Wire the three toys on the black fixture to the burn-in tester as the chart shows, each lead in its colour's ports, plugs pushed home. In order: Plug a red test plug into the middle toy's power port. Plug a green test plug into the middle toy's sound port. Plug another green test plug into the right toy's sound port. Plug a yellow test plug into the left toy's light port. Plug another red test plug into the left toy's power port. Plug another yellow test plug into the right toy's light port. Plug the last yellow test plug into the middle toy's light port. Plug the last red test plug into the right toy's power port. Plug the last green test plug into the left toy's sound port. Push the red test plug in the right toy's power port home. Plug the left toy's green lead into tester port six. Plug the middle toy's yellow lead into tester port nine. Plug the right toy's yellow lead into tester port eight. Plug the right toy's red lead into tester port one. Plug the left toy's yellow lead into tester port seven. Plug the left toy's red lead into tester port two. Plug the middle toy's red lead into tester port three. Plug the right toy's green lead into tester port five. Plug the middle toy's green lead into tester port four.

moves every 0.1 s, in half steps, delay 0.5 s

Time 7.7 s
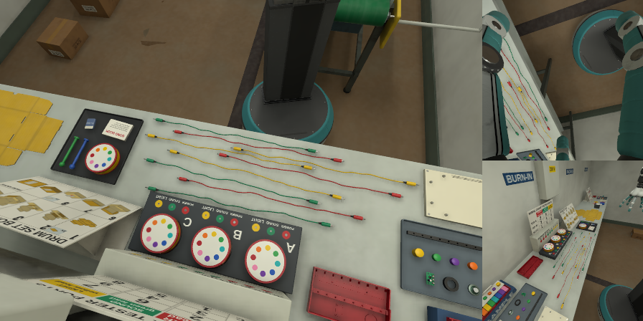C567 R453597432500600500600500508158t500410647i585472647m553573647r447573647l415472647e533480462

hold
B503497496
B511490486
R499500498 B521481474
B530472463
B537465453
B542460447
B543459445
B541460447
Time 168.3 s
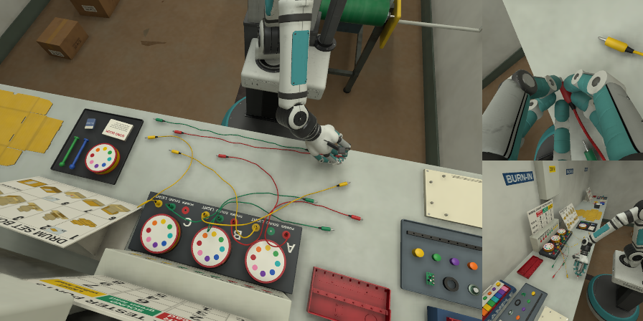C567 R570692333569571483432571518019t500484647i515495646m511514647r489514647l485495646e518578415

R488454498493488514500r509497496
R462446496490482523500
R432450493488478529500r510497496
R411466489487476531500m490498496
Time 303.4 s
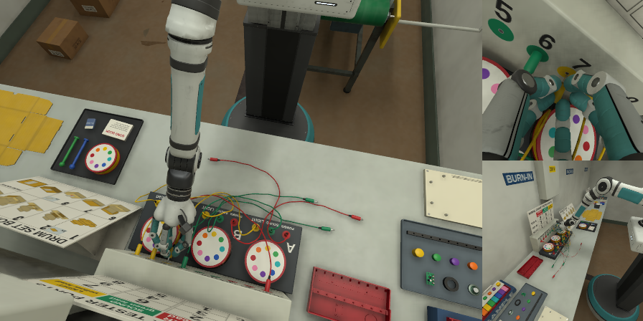C567 R444671259477558422412523542017t500484647i515495647m510513646r490514647l484494647e479554359

hold
R494500491r501484493
R497500499r502484493l510512493
R499500503
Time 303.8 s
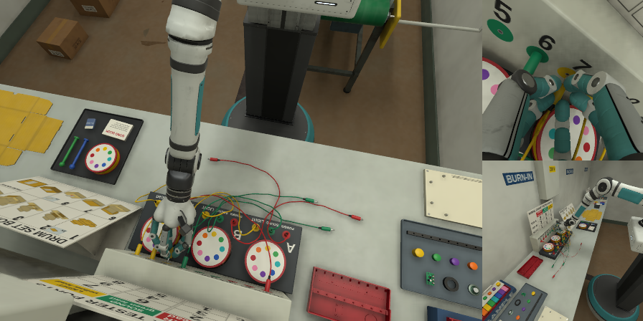C567 R444672258477558422412523543018t500484647i515495647m510513646r489514647l483495647e479555359

R500502506r502484493l510513493
R499504507
Rr500484493
R497504497r499484493
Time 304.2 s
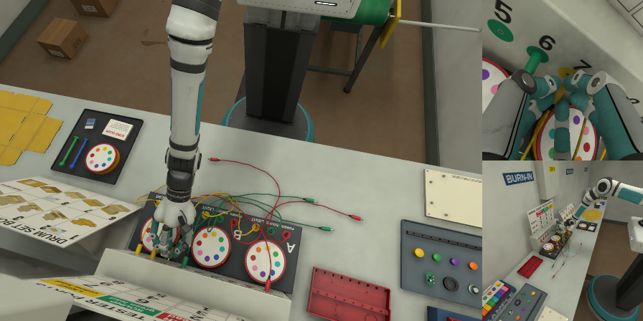C567 R444672258477558422412523543018t500484647i515495647m510513646r489514647l483495647e479555359

hold
Rr498484493
Rl507514494
hold
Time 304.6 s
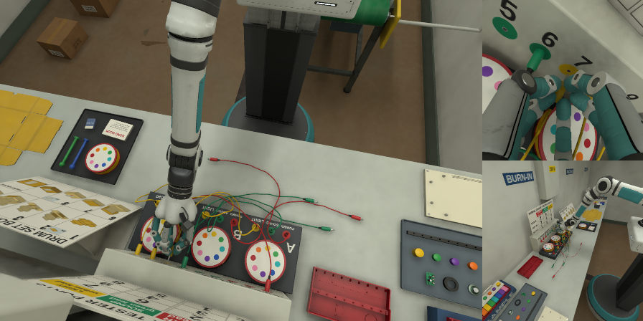C567 R445671260477558421412523542016t500484647i515495647m510513646r492513647l486494646e479553359

R494502496500494500500l507515494
R493502494502490499500r497484493
R492502490502492499500
R493504488l506515493
R495504487
R495504489
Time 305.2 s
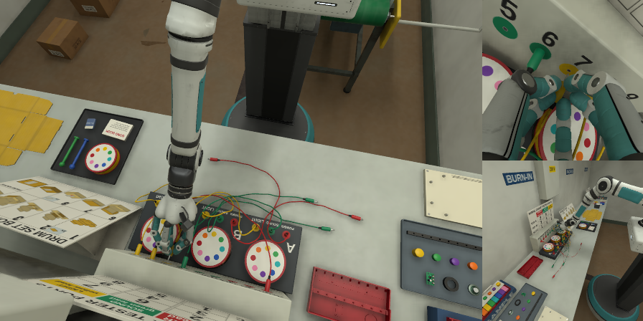C567 R445671260478558421412523542016t500484647i515495647m510513646r492513647l486494647e479553360

R494504490r496483493
R493502488
Rl507516493
Rl507516493
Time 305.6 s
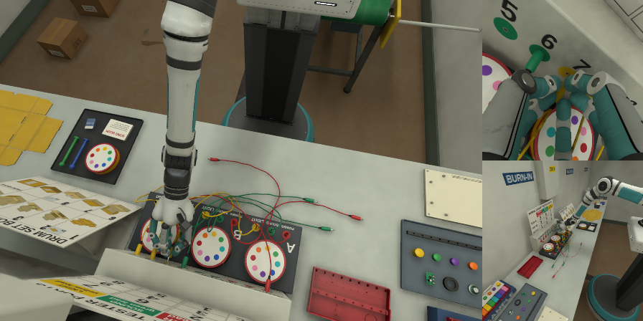C567 R444671259481558421410522538016t500484647i515495647m510513646r492514646l486494647e478554360

hold
Rr498483493
Rl508516493
R494502491
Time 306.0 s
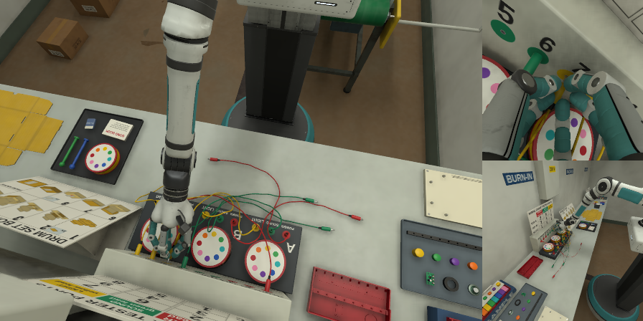C567 R444671258481559421410522538017t500484647i515495647m510513646r490513647l484494647e478554360

R494500490
R493500488496498500500r499483492
R493498488492500501500
R493500488486500503500l509516492
R495502487480500504500r500482492l510516492
R493502488476500505500
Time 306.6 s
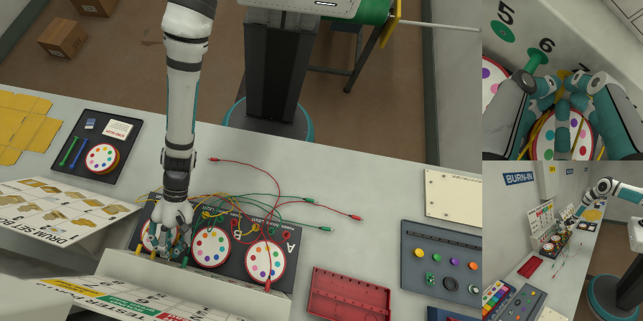C567 R444671258481559421410522538017t500484647i515495647m510513646r490514647l484494647e478554360

R492502486478500505500
R492500486484500504500r501481492l511516492
hold
Rr501480491l512515491
